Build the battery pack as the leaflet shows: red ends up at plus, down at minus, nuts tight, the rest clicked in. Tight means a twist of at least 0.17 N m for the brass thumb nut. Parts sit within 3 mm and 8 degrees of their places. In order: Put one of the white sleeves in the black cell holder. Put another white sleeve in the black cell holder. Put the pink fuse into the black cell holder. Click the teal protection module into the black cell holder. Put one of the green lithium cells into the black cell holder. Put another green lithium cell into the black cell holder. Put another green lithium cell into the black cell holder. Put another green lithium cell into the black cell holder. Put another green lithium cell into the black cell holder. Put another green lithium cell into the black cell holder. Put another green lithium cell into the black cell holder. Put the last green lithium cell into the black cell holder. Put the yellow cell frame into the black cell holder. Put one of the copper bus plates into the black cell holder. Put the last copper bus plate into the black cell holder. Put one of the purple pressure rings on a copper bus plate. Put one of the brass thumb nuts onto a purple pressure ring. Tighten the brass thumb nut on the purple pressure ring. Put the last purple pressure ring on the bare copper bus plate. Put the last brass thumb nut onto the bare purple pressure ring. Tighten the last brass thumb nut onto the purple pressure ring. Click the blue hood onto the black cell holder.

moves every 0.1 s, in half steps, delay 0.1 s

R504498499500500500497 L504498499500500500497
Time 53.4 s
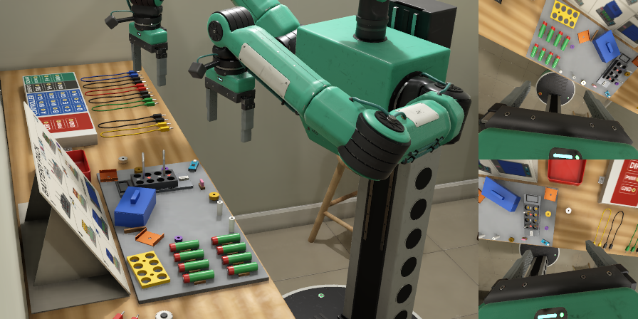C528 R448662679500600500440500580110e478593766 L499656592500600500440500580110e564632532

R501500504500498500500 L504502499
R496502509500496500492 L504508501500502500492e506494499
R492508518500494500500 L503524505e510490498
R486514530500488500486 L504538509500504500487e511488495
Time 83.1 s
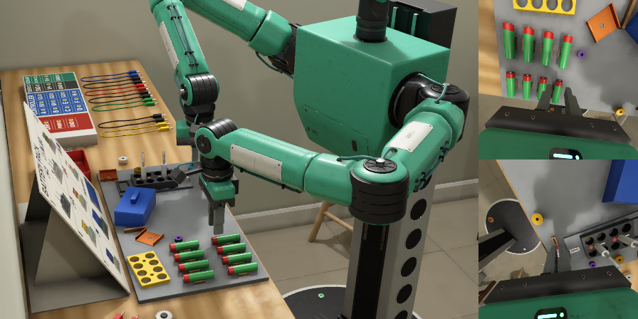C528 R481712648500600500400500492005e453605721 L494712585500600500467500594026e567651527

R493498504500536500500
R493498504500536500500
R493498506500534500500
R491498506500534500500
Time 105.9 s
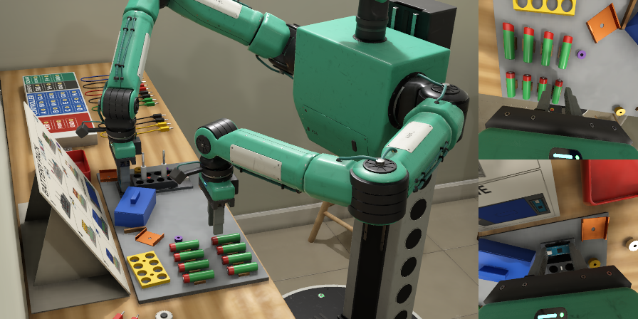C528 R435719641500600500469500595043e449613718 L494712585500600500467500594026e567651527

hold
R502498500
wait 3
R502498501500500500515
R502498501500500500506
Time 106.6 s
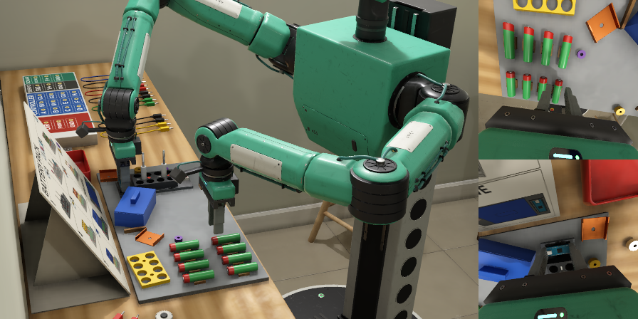C528 R435719641500600500469500595043e449613718 L494712585500600500467500594026e567651527

R502498500
hold
hold
hold
R502494501
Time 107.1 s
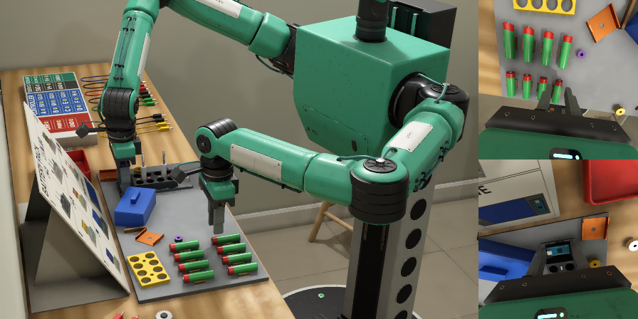C528 R435719641500600500469500595049e449613718 L494712585500600500467500594026e567651527

R504490501
R504484499
R501482498500500502476
R502484500
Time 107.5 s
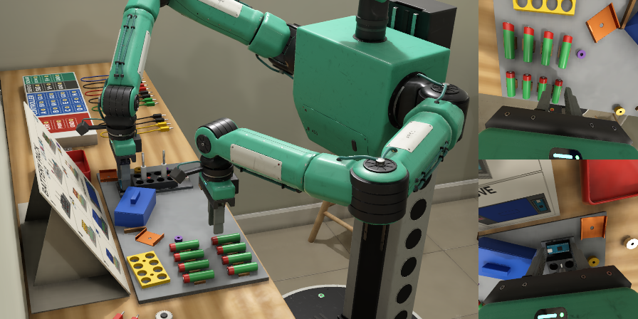C528 R435717641500600500469500595049e450612719 L494712585500600500467500594026e567651527

R502490500500500500500
hold
hold
R502498501
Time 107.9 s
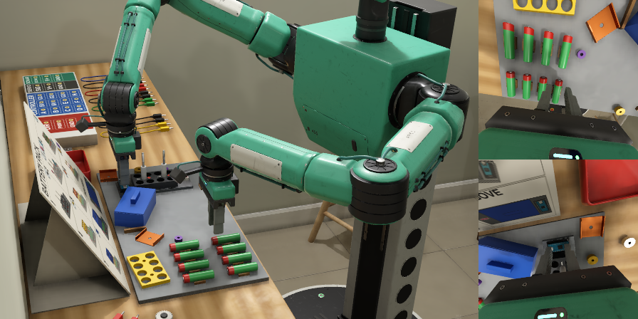C528 R435716641500600500469500595025e450611719 L494712585500600500467500594026e567651527

R502498501500500500475
hold
hold
hold
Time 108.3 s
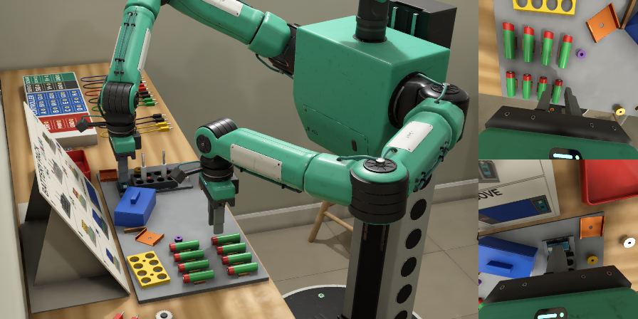C528 R435716641500600500469500595000e450611719 L494712585500600500467500594026e567651527

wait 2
R504500501
R505502503
R505506503
R502508501
R502508501
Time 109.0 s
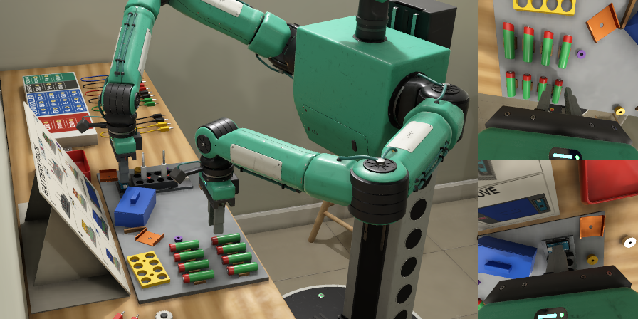C528 R436717642500600500469500595000e450611719 L494712585500600500467500594026e567651527

hold
R502502501
R504504499
R504504501
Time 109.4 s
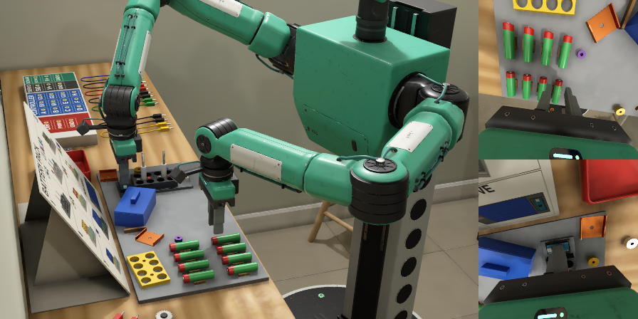C528 R436718642500600500469500595000e450612719 L494712585500600500467500594026e567651527

R504506501
R504508501
R502510501
R502512500
hold
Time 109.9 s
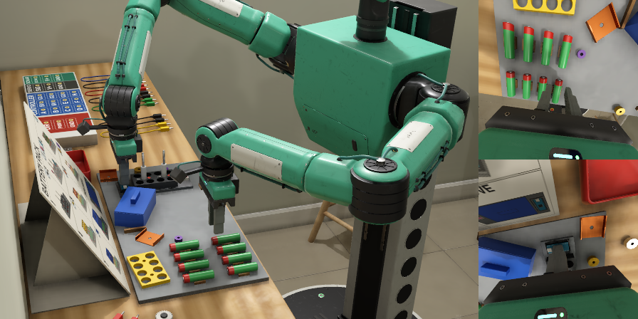C528 R436718642499600500469500595000e450612719 L494712585500600500467500594026e567651527

R502514500
R502516500
R502518500
R502520500
R502522501
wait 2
R502516500500500498514 L500504500
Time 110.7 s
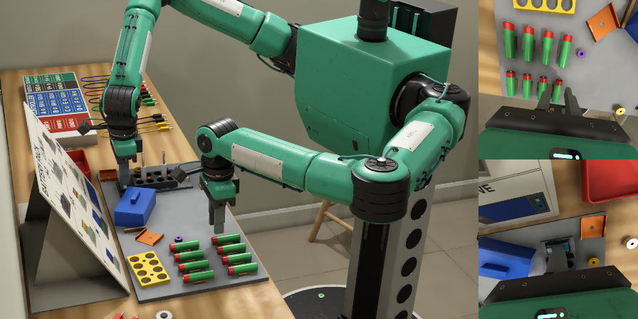C528 R436718642499600500469499595000e450612718 L494712585500600500467500594026e567651527

R504506499500500498510 L499510502
R502488500 L499520502
R502466500498500500515 L501528504
R503436497498500500500 L505532503
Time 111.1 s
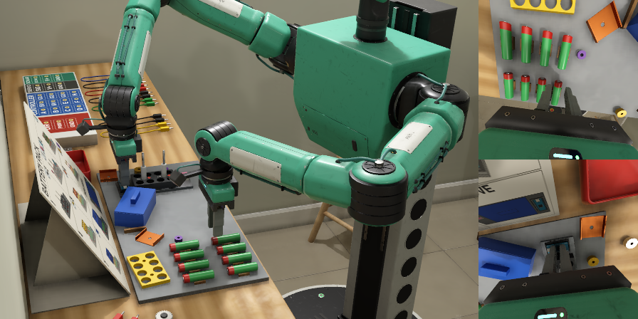C528 R435718642500600501469499595010e450612719 L494715585500600500467500594026e566653528

R506420499498500500509 L507530503
R512418499491500496500 L504522501
R522424499480500494500 L502514500500500500474
R529440500473500492500
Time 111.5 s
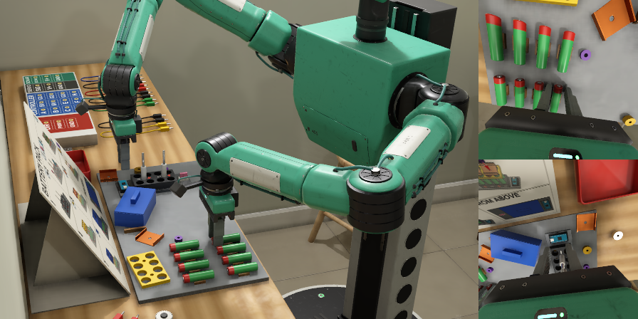C528 R436703641501600497469503595031e453606725 L494721586500600500467500594026e566656528

R532456497469500489500
R534468496469500489500
R536472496469500489500
R534470498467500489500
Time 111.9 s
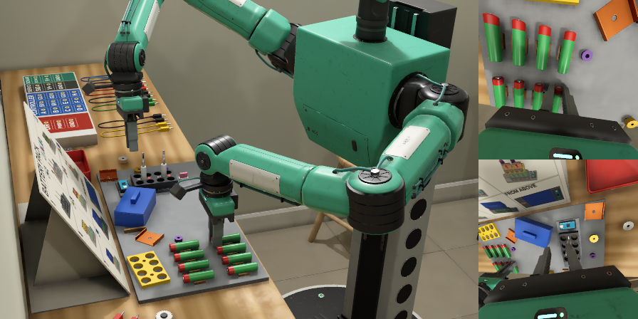C528 R443693641507597476470525592031e455608740 L494722585500600500467500594017e566657528

R533470501467500489500
R533470501467500489500
R535472500469500489500
R533472501471500488500
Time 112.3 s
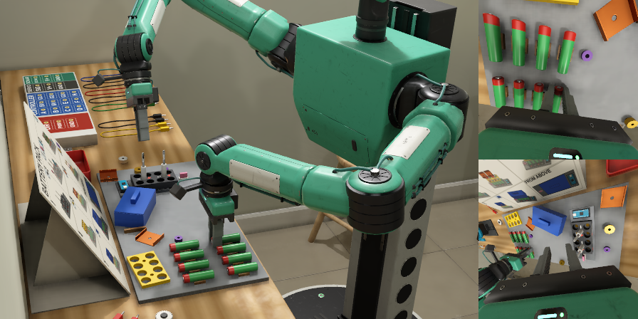C528 R449687640514587453472549583031e457616755 L494722585500600500467500594017e566657528

R529474501473500490500
R525480500478500493500
R520484499482500494500
R514488499489500496500
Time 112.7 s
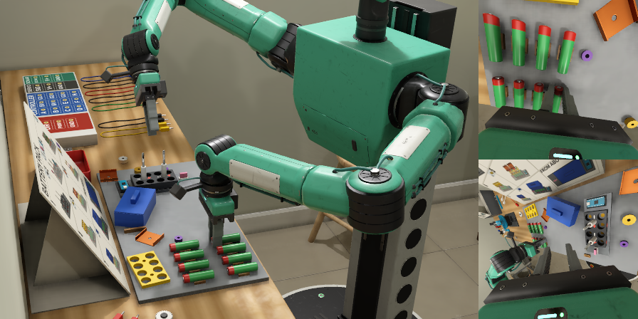C528 R455682640520575437476566572031e459624765 L494722585500600500467500594017e566657528

R510492500493500497500
hold
hold
hold
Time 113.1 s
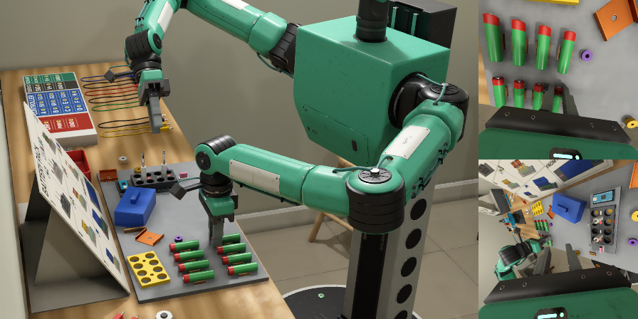C528 R457680640521571433478570567031e460627768 L494722585500600500467500594017e566657528

L500492502
L500484502
L502468500
L502456500502498500500
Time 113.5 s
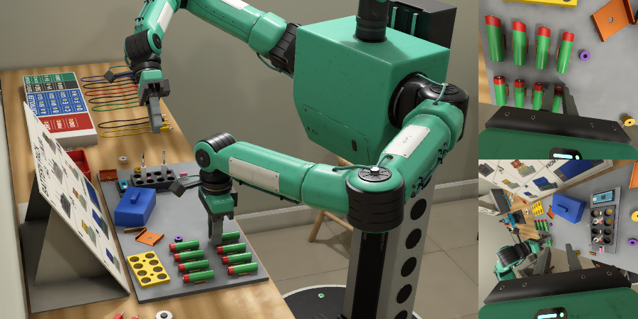C528 R457680640522571433478570567031e460627768 L494720586500600500467500594017e566656528

L496450507506490499500
R504498499 L490452517509482496500
L485466526513476493500
L482482529515472492500
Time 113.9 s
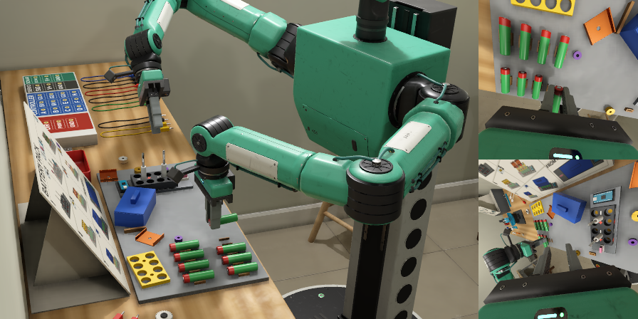C528 R457680640522571433478570568031e460627768 L492710588502600505459496591017e565652528

L483490531517470492500
L484490528517470492500
L483490531517470492500
L481488533515470494500
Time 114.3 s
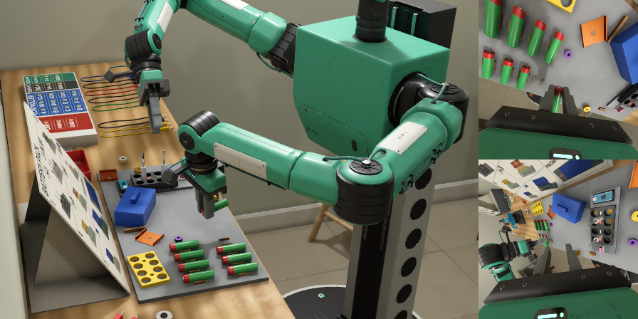C528 R457680640522571433478570568031e460627768 L488708594506598518439490579017e561654531

L483488533515470494500
L484488530517470492500
L483488531517470492500
L481486531515472494500e488506509
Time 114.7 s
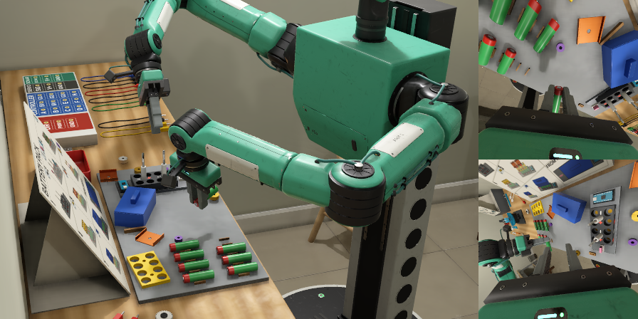C528 R457680640522571433478570568031e460627768 L483706601506595530423485562017e558656533

L481486533515470494500e488504509
L479484534517470492500
L479484534517470492500
L479486532517472494500
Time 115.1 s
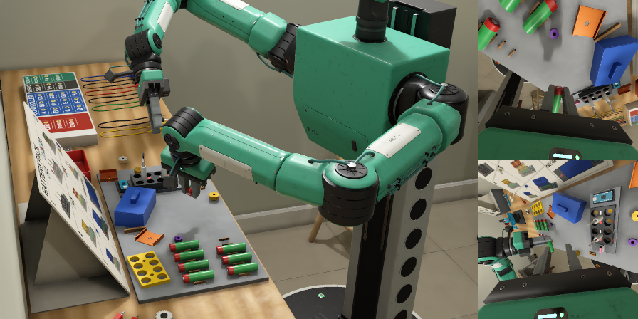C528 R457680640522571433478570568031e460627768 L478703609504591542410484541017e555657535

L481486531517470494500
L481486531517470492500
L481484531517470492500
L478484530515470494500
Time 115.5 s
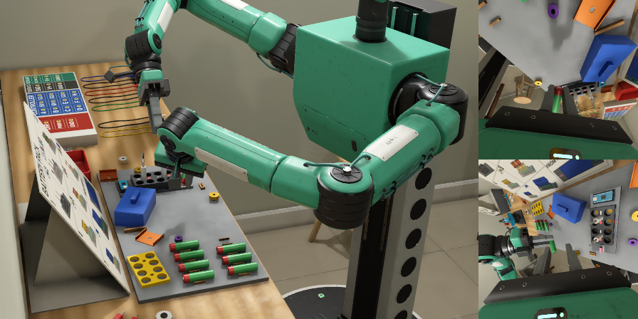C528 R457680640522571433478570568031e460627768 L473700615498585553403486519017e554660537

L478486528515470494500
L476486530517470492500
L476484530517470492500
L478482528515472494500
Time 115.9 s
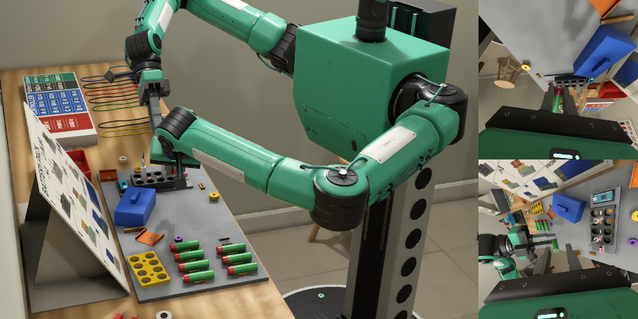C528 R457680640522571433478570568031e460627768 L468697622490579561400491495017e552662538

L481484525515474494500
L485486522513476495500
L488490517511480495500
L489492515509484496500
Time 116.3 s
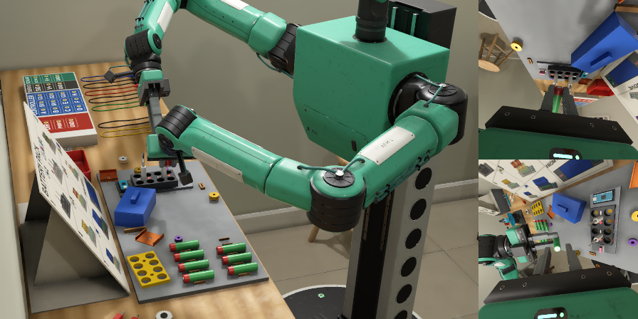C528 R457680640522571433478570568031e460627768 L463695627482573566403497476017e551663539

L494496510506488499500
L497498505502492500500
L500498502
L502496501502500500500
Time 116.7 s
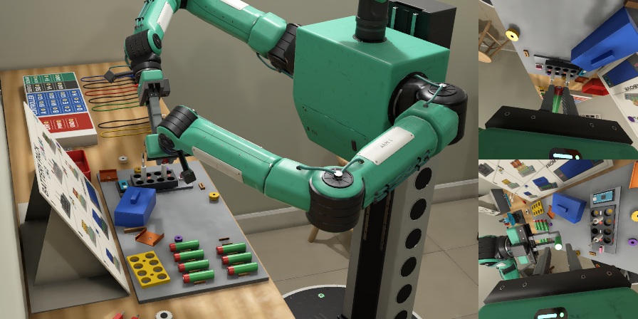C528 R457680640522571433478570568031e460627768 L462694629478571567405500469017e551664540

hold
L504498499
hold
hold
R505502497
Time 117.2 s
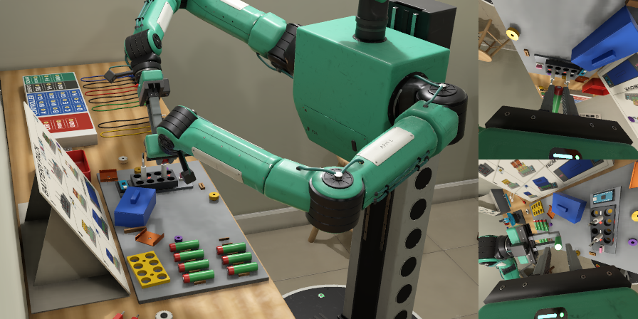C528 R457680640522571433478570568031e460627768 L462694629478571567405500469017e550664540

R508506490500500500497
R510514481500500500507
R511520477
R510520481
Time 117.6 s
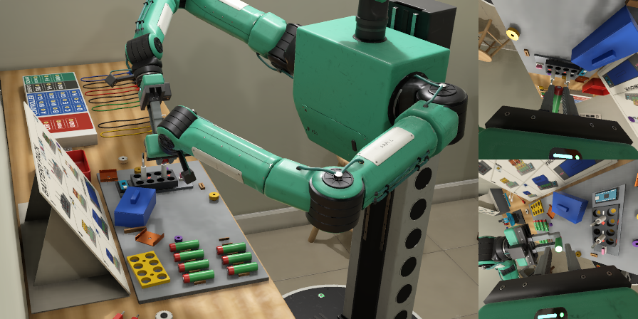C528 R458683637522571433478571567028e459626766 L462694629478571567405500469017e550664540

R507512488
hold
R504500499
R502498500500500500472
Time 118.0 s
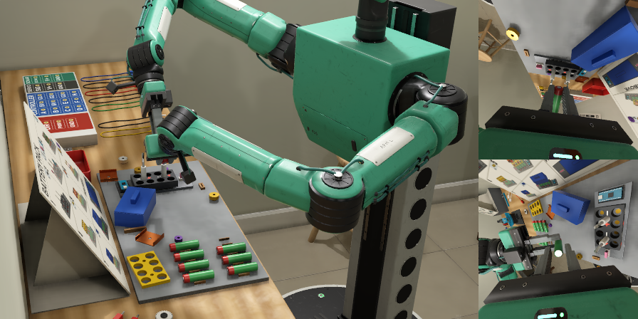C528 R459685635522571433478570568028e457625762 L462694629478571567405500469017e550664540

hold
hold
R504498501
hold
hold
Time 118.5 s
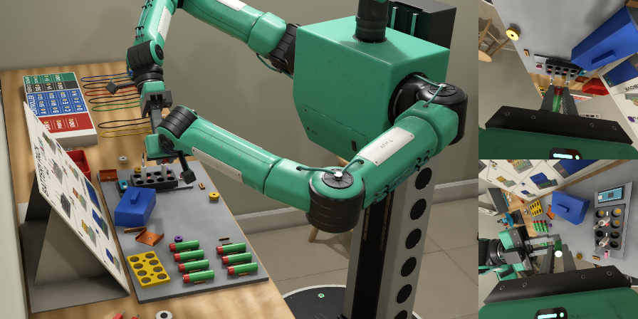C528 R459685635522571433478570568017e457625762 L462694629478571567405500469017e550664540

hold
hold
L502498500500500500515
L502498500500500500510
hold
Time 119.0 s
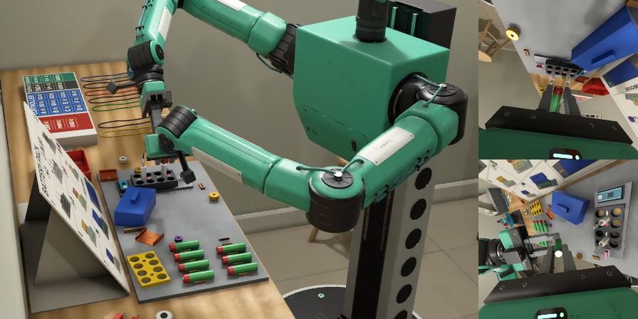C528 R459685635522571433478570568017e457625762 L462694629478571567405500469031e550664540

hold
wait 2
L505494495
L506488488
L510478479
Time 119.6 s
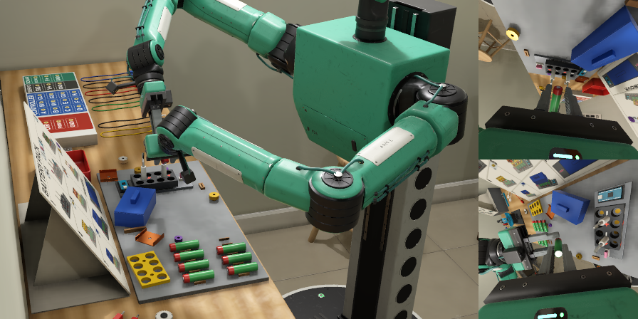C528 R459685635522571433478570568017e457625762 L462694629478571567405500469027e551664540

L514470472499502502500
R502498500502500501500 L522472462495510503500e517480484
R500498500505500503500 L529480456491518504500
R496498501509500504500 L529492458487524507500
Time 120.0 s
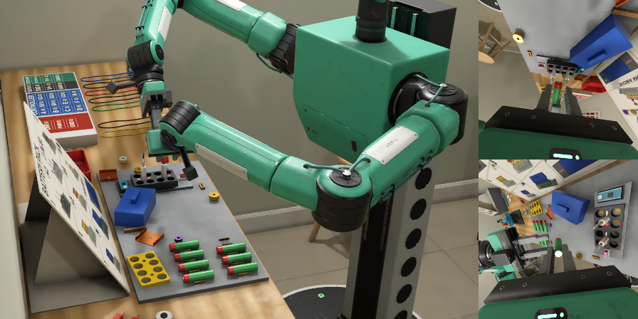C528 R459685635522571433478570568017e457625762 L464689623479572567404499472027e554661537

R494500501515500505500 L529504465485528508500
R488500503520500508500 L529510467483530508500
R487500505525500509500e493466461 L529510467483532508500
R485500506531498509500 L530510468483532508500
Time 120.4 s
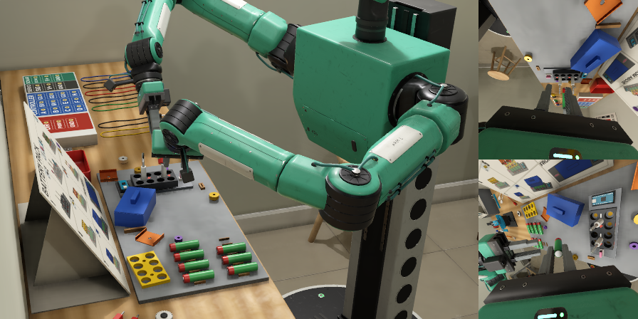C528 R457686636519578441476562575017e457620758 L470689615488577562401491491027e557659534

R483500506533498511500 L528510471483530508500
R481500506534500513500 L526512469483530508500
R481498506534500513500 L525510467483530506500
R481496506534500513500 L527512467483530506500
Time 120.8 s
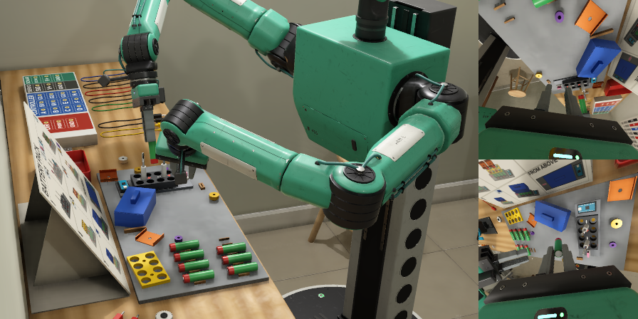C528 R452686637513591461471541586017e456610748 L475692608496584554402486516027e558657533

R481496508534500513500 L527512467483528508500
R481496508531500511500 L529510467485530508500
R483500508531500511500e497486441 L527508467485530508500
R485512508527500510500e488506449 L525508467483530508500
